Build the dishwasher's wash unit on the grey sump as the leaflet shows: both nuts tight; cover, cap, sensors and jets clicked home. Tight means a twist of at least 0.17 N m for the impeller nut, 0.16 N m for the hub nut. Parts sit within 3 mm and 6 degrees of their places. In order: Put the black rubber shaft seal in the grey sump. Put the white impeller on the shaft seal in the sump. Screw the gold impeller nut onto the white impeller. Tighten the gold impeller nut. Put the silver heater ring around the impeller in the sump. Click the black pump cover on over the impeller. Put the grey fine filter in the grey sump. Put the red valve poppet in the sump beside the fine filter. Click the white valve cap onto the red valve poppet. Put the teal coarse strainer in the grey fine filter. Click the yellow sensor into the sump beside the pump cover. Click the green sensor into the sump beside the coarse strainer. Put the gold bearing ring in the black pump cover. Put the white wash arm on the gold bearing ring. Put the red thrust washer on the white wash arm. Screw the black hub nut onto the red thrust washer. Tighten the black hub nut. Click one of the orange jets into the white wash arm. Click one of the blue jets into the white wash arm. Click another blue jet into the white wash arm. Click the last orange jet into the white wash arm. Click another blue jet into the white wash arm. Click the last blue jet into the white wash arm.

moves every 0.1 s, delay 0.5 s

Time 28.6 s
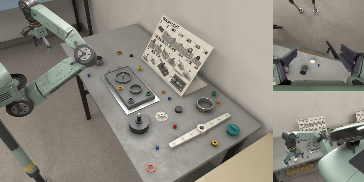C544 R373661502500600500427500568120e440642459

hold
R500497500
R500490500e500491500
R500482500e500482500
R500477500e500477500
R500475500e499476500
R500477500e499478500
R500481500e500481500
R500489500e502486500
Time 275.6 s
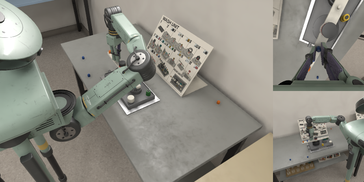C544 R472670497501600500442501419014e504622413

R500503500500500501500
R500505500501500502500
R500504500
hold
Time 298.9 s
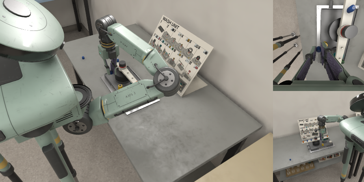C544 R469664462499600500586501550014e528630399

R503514502
R501507501
hold
R500500500
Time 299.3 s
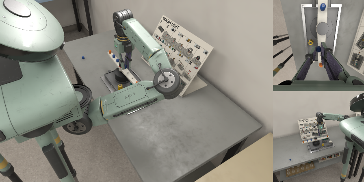C544 R486663470500600500587501550014e528628394

hold
hold
R500503499e500498497
R500506499e499494494
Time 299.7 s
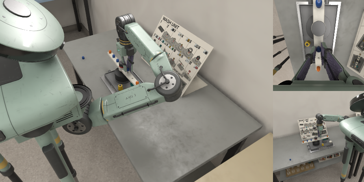C544 R487668470500600500587500550014e529631394

R500505500e499494494
R500503500500500501500e498493495
hold
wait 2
R500500500501500500500
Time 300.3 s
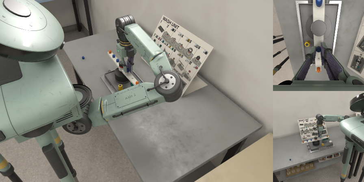C544 R487669470500600500587500550014e529630393

R500501500
R500503500
R500505500
hold
R500501500
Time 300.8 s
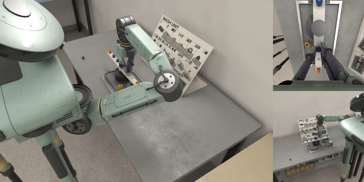C544 R487670470499600500587500550014e528628391

hold
hold
R500503500
R500506500499500499500
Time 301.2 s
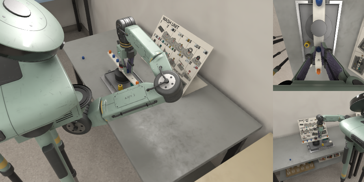C544 R487671470499600501587500550014e528629391

R500505500
hold
R500499500
R500497500
R500497500
